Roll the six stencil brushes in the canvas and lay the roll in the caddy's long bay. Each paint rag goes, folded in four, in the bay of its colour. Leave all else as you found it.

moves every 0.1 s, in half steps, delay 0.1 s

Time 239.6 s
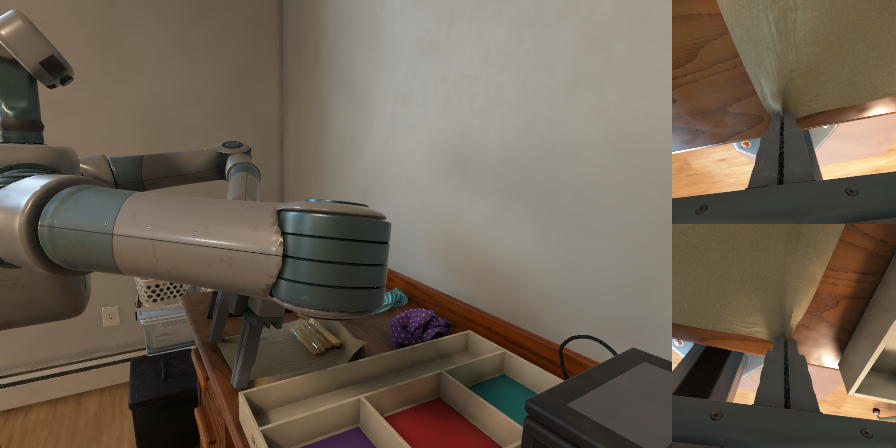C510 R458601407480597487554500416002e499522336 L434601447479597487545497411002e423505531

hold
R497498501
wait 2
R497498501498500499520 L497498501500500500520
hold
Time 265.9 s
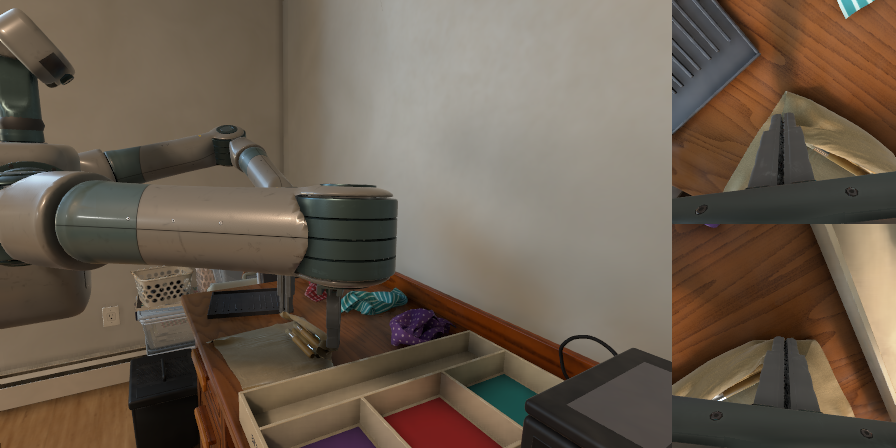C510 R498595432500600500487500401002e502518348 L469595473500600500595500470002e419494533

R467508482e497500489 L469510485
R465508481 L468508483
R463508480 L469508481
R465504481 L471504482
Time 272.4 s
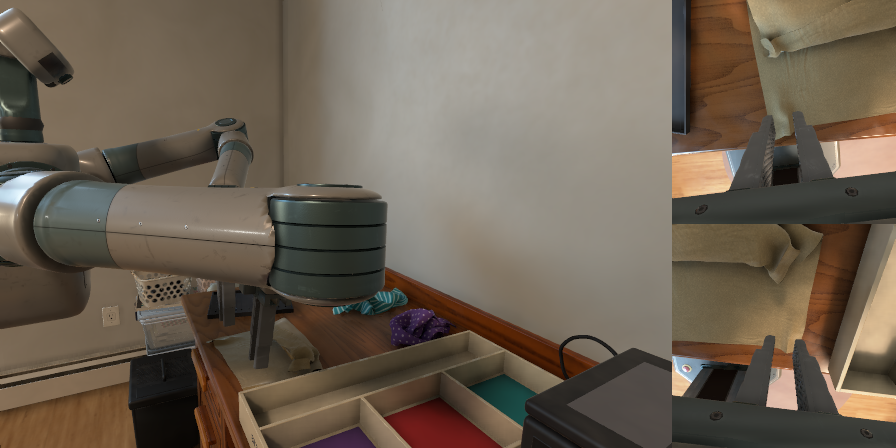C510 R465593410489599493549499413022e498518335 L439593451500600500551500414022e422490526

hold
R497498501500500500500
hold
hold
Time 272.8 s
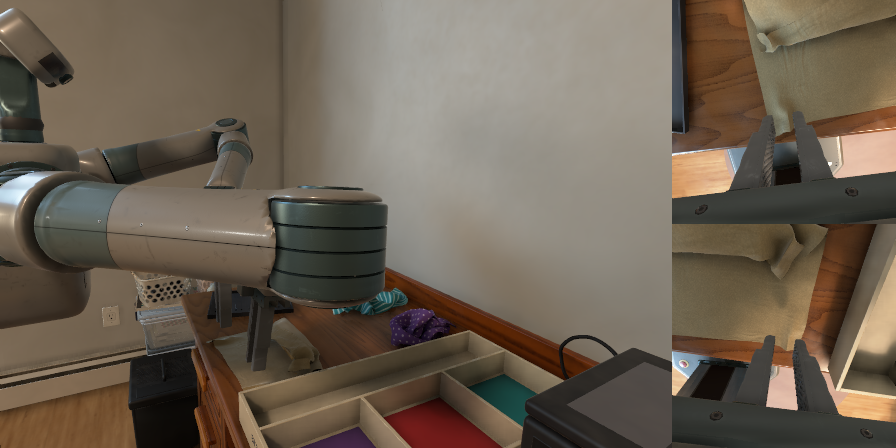C510 R465593410489599493550499413022e498518335 L438593451500600500550500414022e423490526

R485506494500500500514 L486506492498500504514
R473514487 L475516484496500507500
R468530483 L470532479493502508500e512530495
R472540485 L473542483493502508500
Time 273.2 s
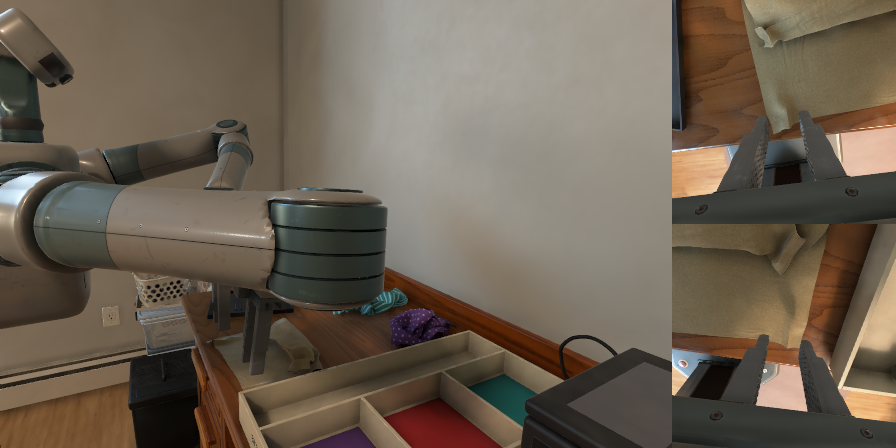C510 R462595409489599493550499413036e498519334 L436595449497600499550500414036e424493526

R482544490 L482544490494500506500
R490538497 L492538498
R496524500 L497524501
hold
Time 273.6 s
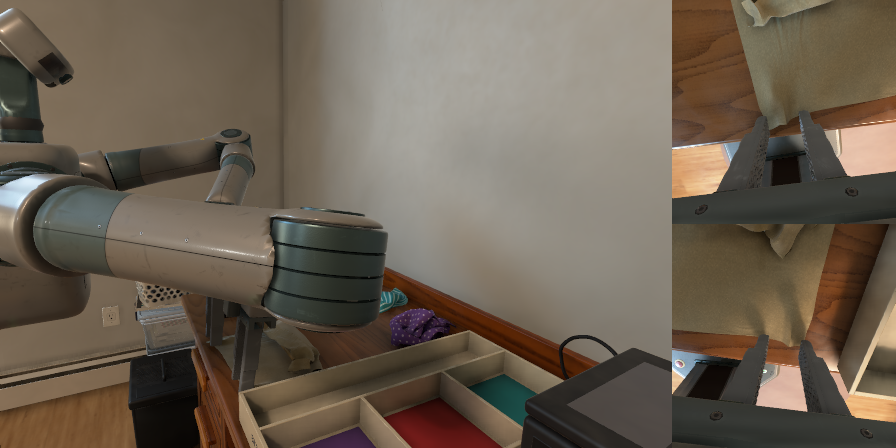C510 R459602407489599493550499413036e498524334 L434602448494600496550499413036e425499526

hold
hold
hold
hold
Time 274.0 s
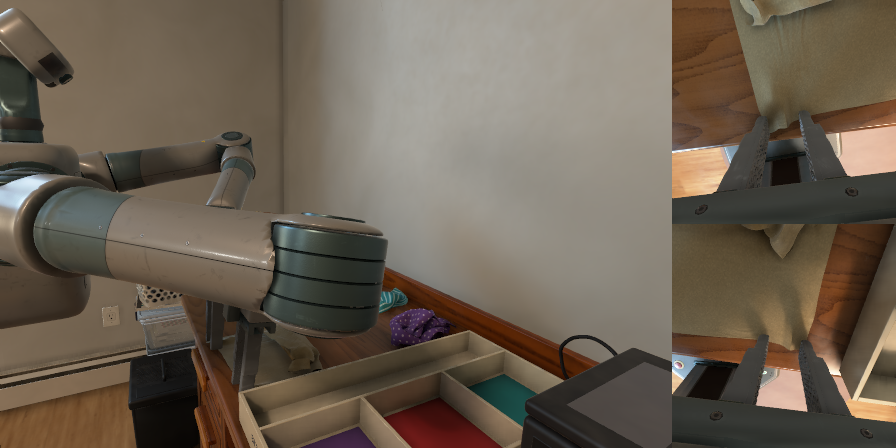C510 R459603407489599493550499413036e498524334 L433603448494600496550499413036e425499526

hold
R498502499 L498502499
R498504499 L498504499
R498506499 L497506501
L497506501
R498504499
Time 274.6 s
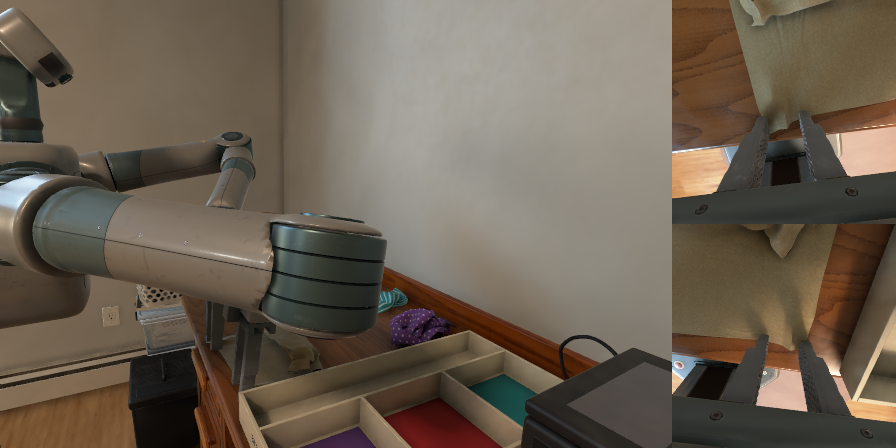C510 R459603407489599493550500413036e497524333 L433603448494600496550499413036e426499525

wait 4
L497504501
hold
hold
hold
R498504499498500499490 L497504501500500500490
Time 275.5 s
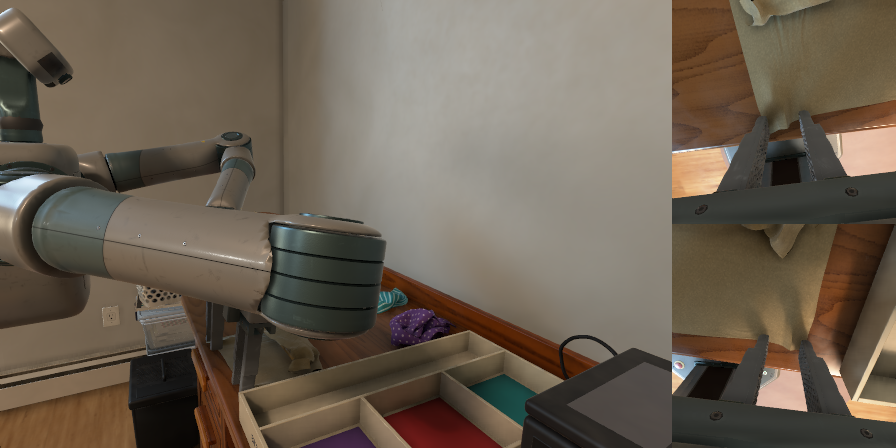C510 R459603407489599493550500413036e497524333 L433603448494600496550499413036e426499525

R498504499498500499490 L497504501500500500490
R498504499498500499490 L498504499500500500490
R498504499500500500490 L498504499500500500490
R498504499500500500492 L497504501500500500491
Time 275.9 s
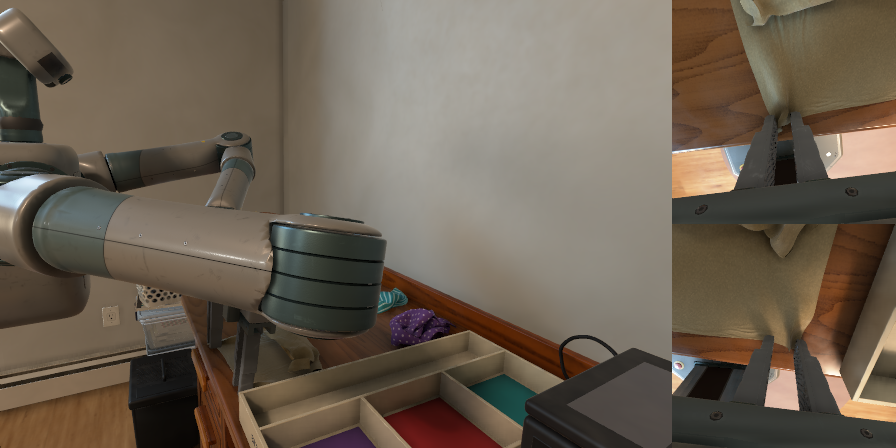C510 R459603407489599493550499413017e497524334 L434603447494600496550500413017e426499525

R498504499498500499492 L497506501500500500492
R498504499497500501495 L495506502499500502495
L495504502
hold
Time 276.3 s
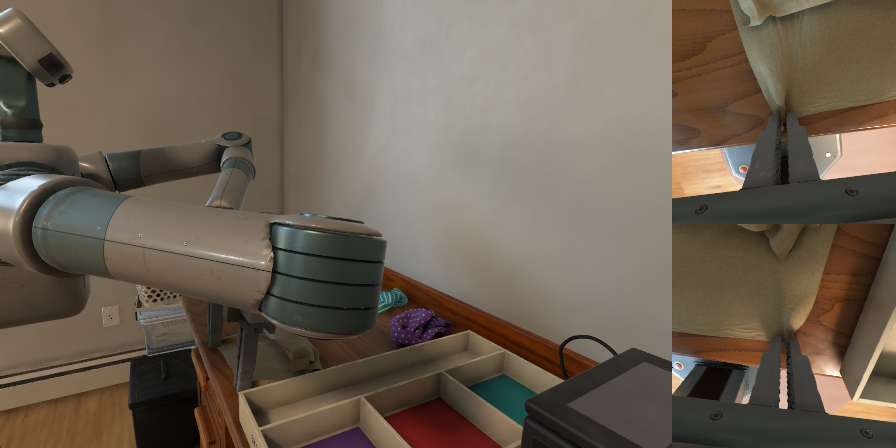C510 R459603407489599493550500413002e497524334 L434603447494600496550499413002e426499525

hold
L496506503
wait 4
L495504502
hold
hold
R498496499500498500500 L496496503499504502500
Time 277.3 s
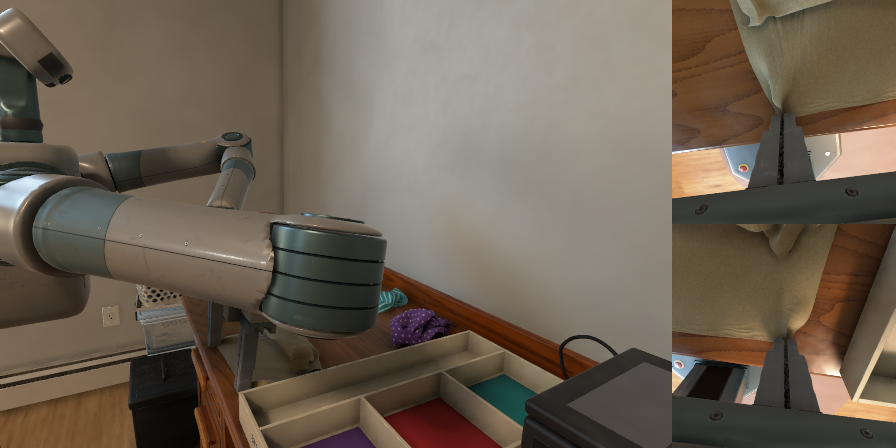C510 R459603407488599493550500413002e497524334 L434603447494600495550499413002e426500525

R500486500499494502500 L500486504497508505500
R503472504500488504500 L503470506495514509500
R506460506500484504500 L507460508494518511500
R510454508499480506500 L510452508492524511500
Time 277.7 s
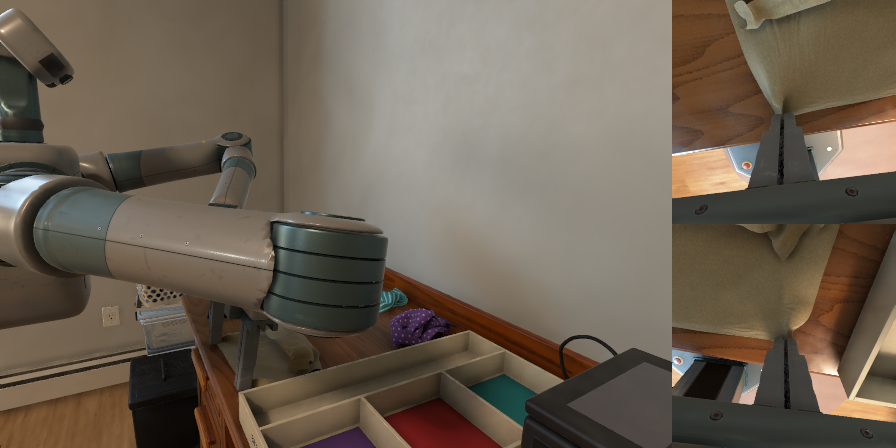C510 R460600407487599492554501416002e498522334 L434600448490599494545499411002e424499528

R513452509500476509500 L513450509491526513500
R517452511499472513500 L517446511489528512500
R520454513499470513500 L520448513488530509500
R522456514499470515500 L525450513488532509500
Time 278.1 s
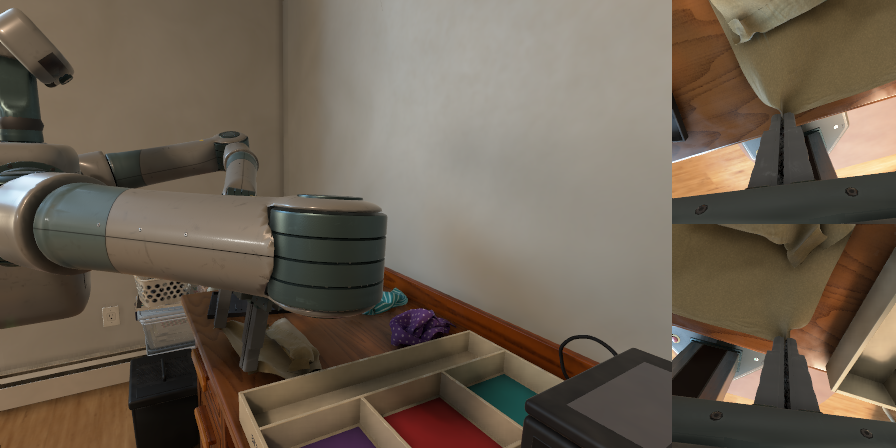C510 R463592409482598490567505426002e498518335 L437591450481598490529496404002e421499532

R525456516499470515500 L528454515486530508500
R526458519500474516500 L532458517486528508500
R530460521500476516500e508484527 L534460521486526508500
R531466522499476518500 L536464522486524508500
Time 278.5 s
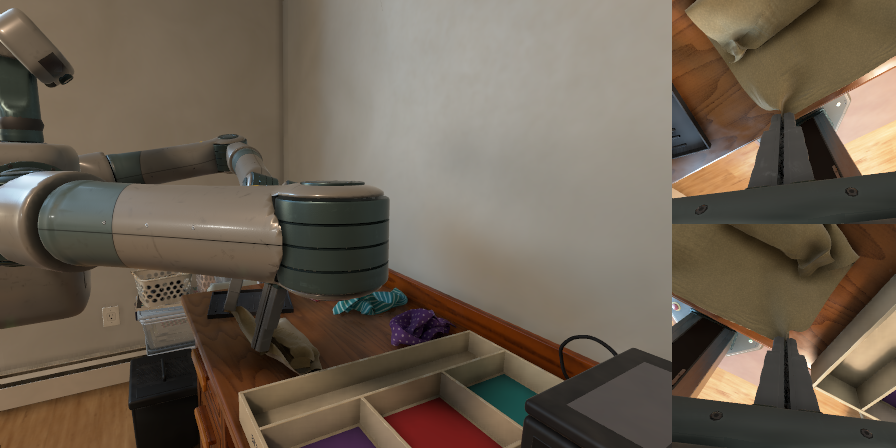C510 R467585412475596486577511437002e499517338 L442583452474596486513489401002e420500534

R534468521499476518500 L538468523485522510500
R537476520498480517500 L539474524485520510500e506520497
R540482519496484516500 L541480525485518510500
R540486522496488516500 L540484527487514511500
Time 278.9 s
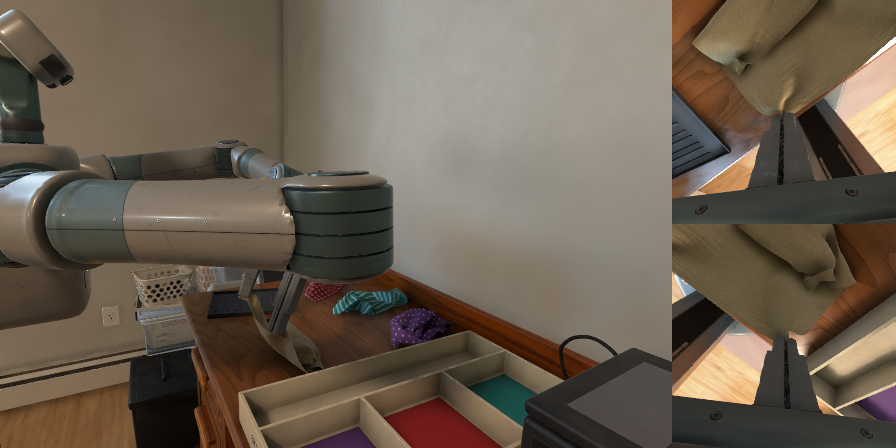C510 R475579416465592481584521450002e501515345 L451577457465592481499479402002e421505535

R539488524496492516500 L541488529489510512500
R537492525495496513500 L540490527490508510500
R532494520494498511500 L536494522490506510500
R524496515496498507500 L528496515493506508500
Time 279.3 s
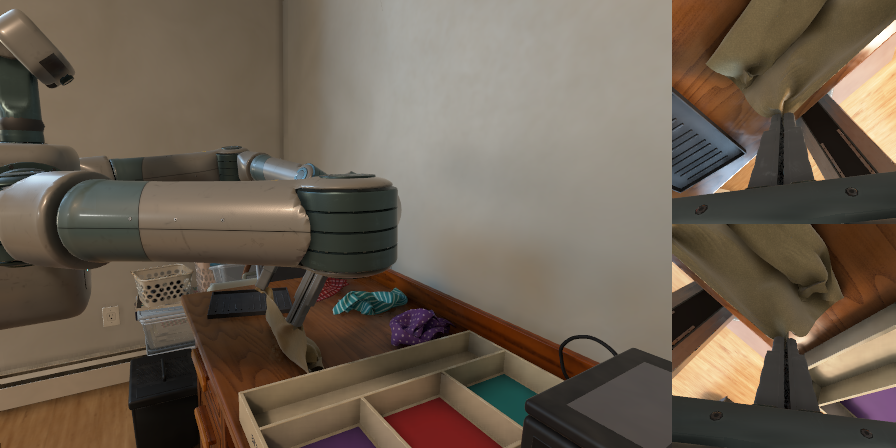C510 R481577419458588477584528453002e503516351 L458575461457587477494472404002e423508533

R517496511497498505500 L521496512495504504500
hold
L503498504
L496498503500500500500
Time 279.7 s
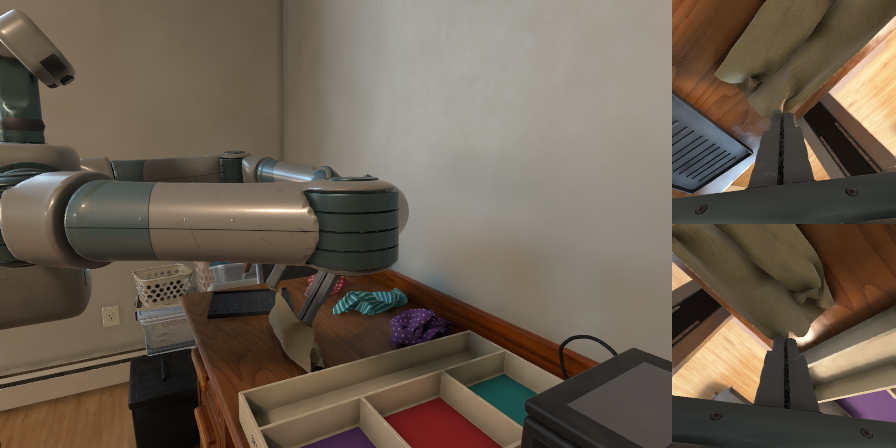C510 R486576422454585474583531453002e503517355 L463574463453585475493468406002e425511530

hold
hold
hold
R503496504 L504496502
R507492508e501492510 L509492505
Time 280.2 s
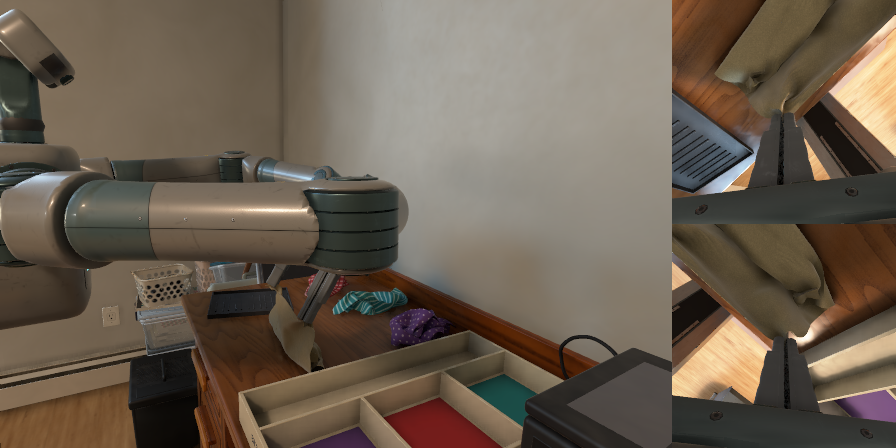C510 R486576422454585474583530453002e503517355 L463574464453585475493468406002e425511530

R514488512 L518490508
R519486515 L526488512
R524490518 L532492517
R530494521 L534496521
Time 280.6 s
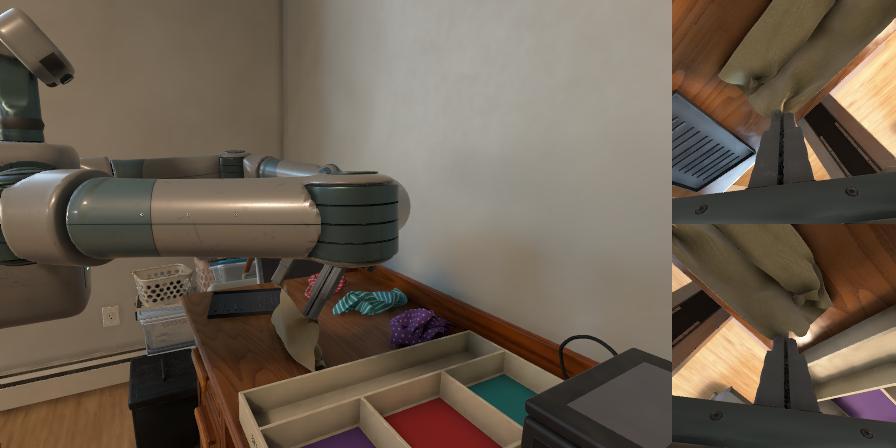C510 R489575424454585474583531453002e504515358 L467573465453585475493468406002e426511527

R532500520 L536504522e515502472
R535504519 L537508525
R535508519 L536510522
R532510520 L535512519
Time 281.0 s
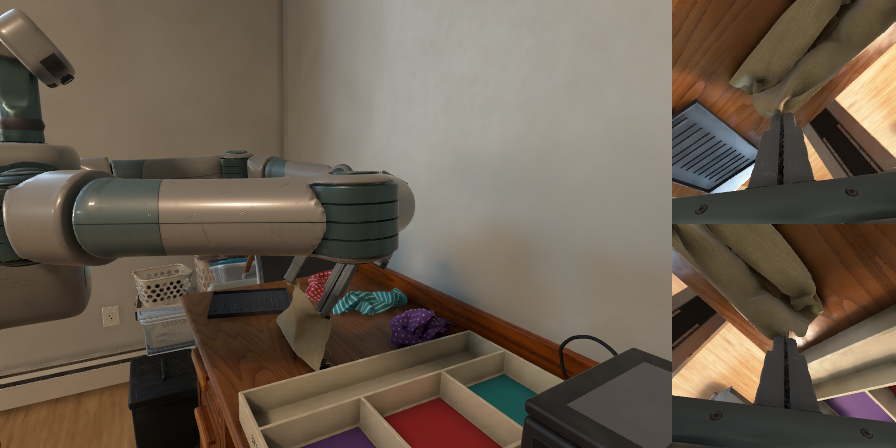C510 R494575427454585474583531453002e504516362 L473573469453584474493468406002e428511524

R530514521 L531518519
R528518520e502508533 L529522518
R527524517e502510533 L524528518
R525528516e502510530 L524532515
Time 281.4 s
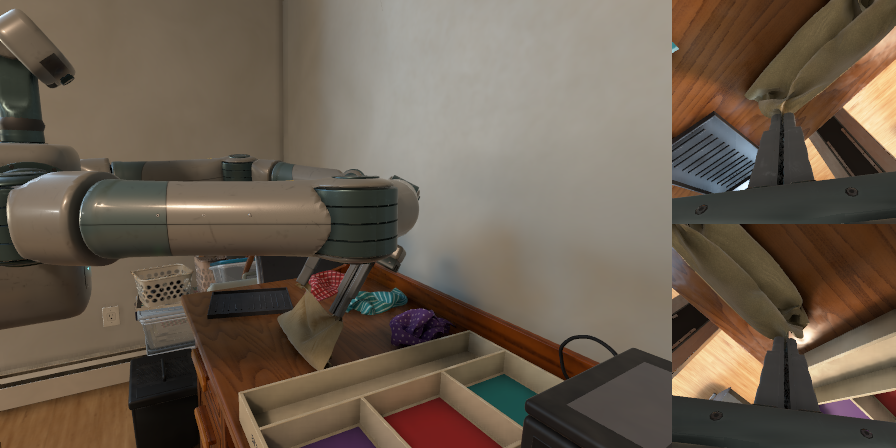C510 R501578431454585474583531453002e505517369 L480577473453584474493468406002e432515518

R522532514 L522536514
R518532512 L520534513
R515534510 L516536509
R513534509 L511538508
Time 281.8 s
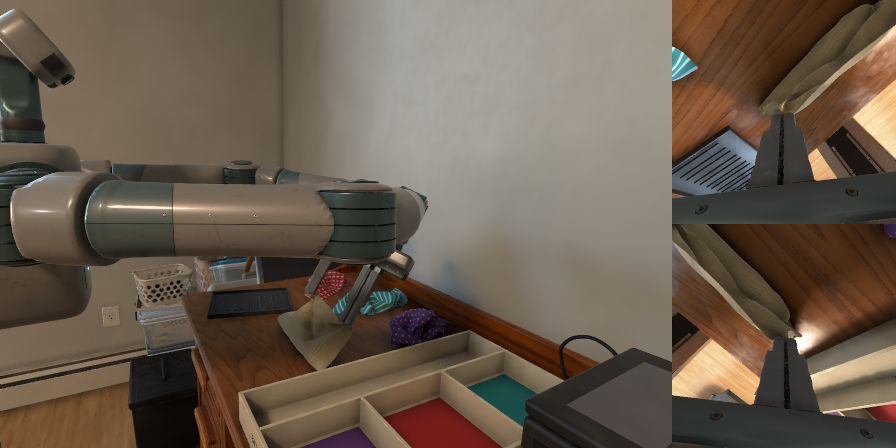C510 R505583433454585474583531453002e505519372 L484583475453584474493468406002e433518514

R511534508 L510538508
R508532507 L508534507
R504526505 L503526506
R504518502 L500516504
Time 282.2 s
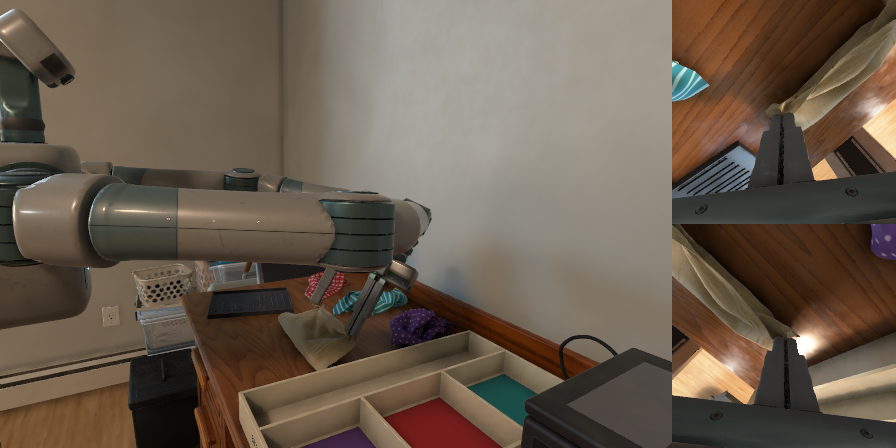C510 R508590435454585474583531453002e505523375 L487591477453584474493468406002e435524509

R500510500 L499508502
L497502501
hold
hold
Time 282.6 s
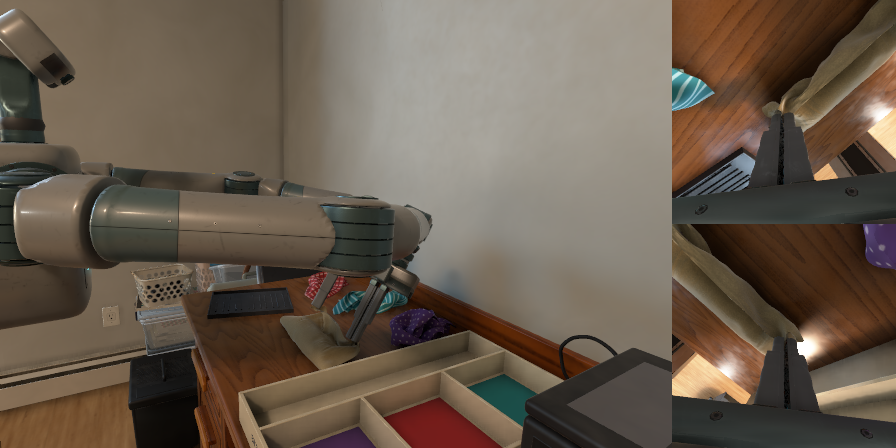C510 R509593435454585474583530453002e505524375 L488592477453585475493468406002e435525509

hold
hold
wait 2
L494498499
hold
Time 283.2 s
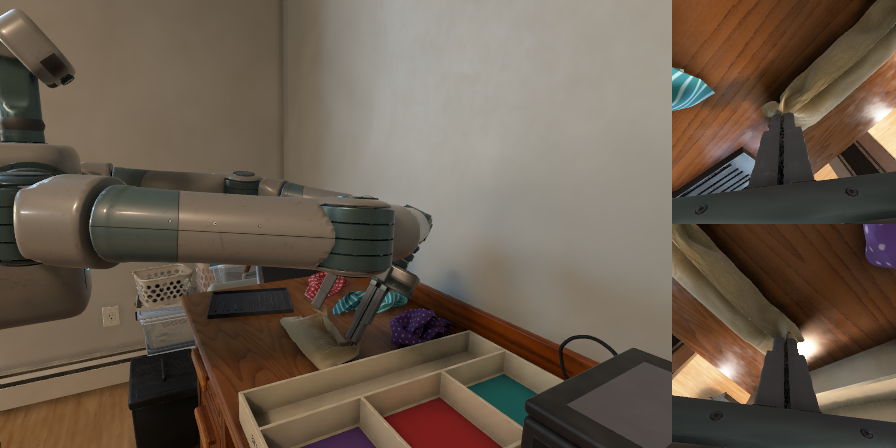C510 R509593435454585474583530453002e505524375 L488592477453585475493468406002e435525509

hold
hold
R504500505502500496500 L503502504502500496500
R510504508504500493500 L510504508504498493500
R516510513506500489500 L518510510508496489500
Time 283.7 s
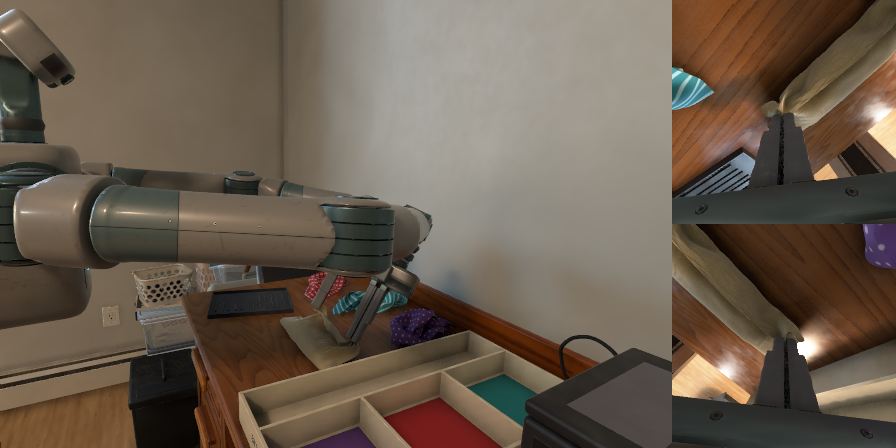C510 R509593436455586475583530454002e505524375 L488593477454585475493469405002e435524509

R519514515508500486500 L521516512510494485500
R523518517507502483500 L522522514512492486500
R522520514505508482500 L522524514512490486500e503500499
R517524511504510484500 L517526511511488488500
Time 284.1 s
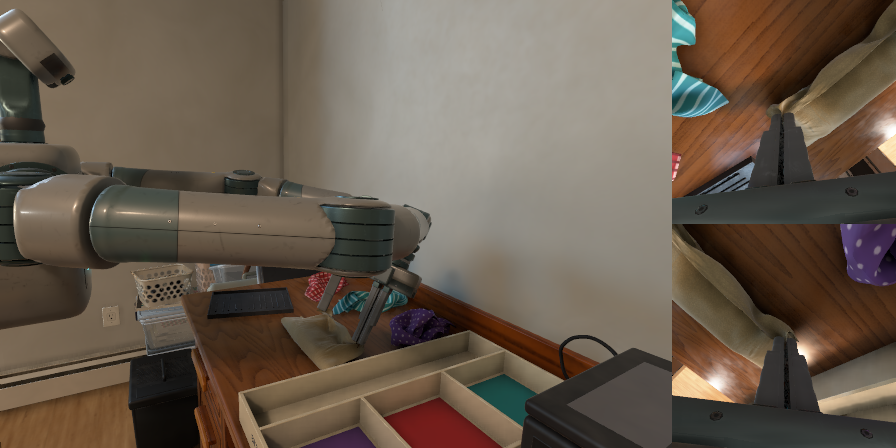C510 R513595438462590478585525454002e505524375 L492595479461590479494475403002e435524510

R511526506503512486500e499504493 L510526508510488490500
R504524502502510488500 L504522505509490491500
R500518500503508490500 L499518502506492494500
R497512501 L497512501
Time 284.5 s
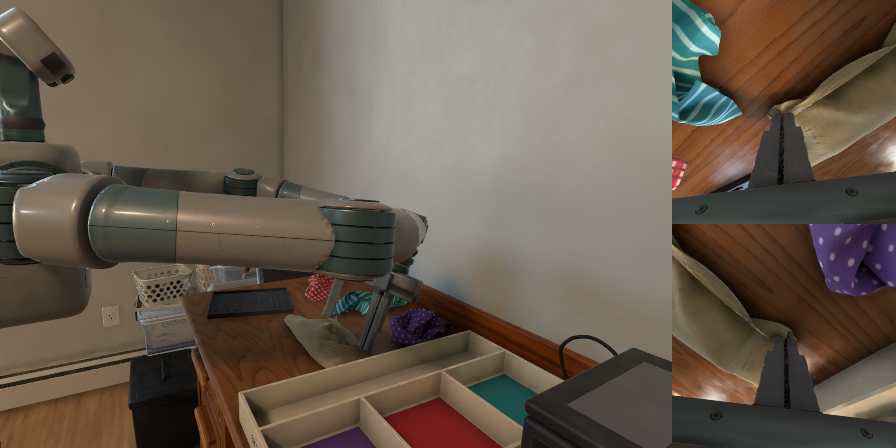C510 R516600439469593482584519449002e505525373 L495600481468593482500481402002e434523512

L497504501501498498500
hold
hold
R497498501498500499515 L496498500500500500514
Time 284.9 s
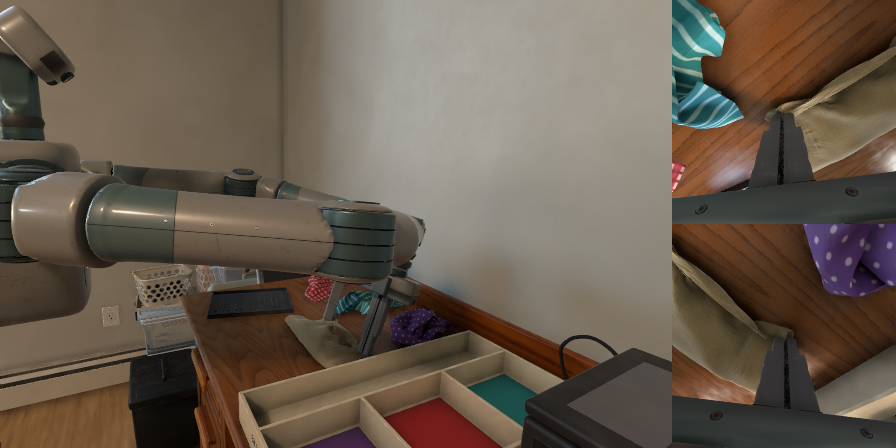C510 R516602439470594484583517448002e505525372 L495602481470594483501483401002e433523513

R497498501498500499514
hold
hold
hold
hold
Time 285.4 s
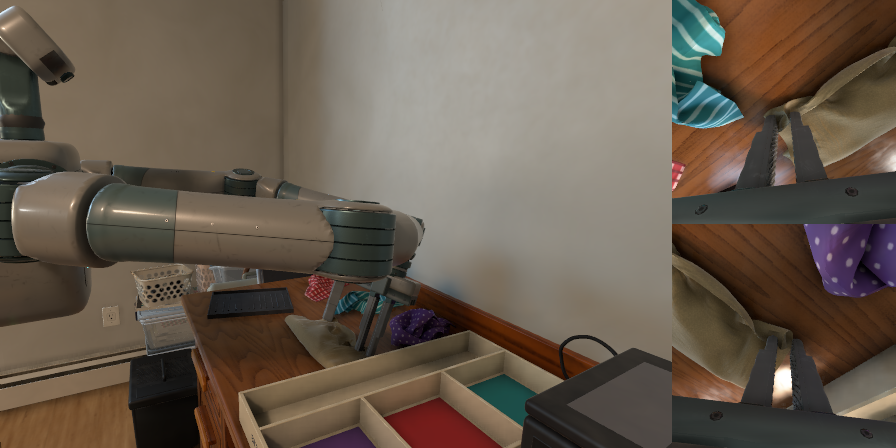C510 R516602439470594483583517447016e505525372 L495602481469594483501483402016e433523513

hold
hold
R502482501501502498500 L499494502501500498500
R506466501500506496500 L499488502501498498500
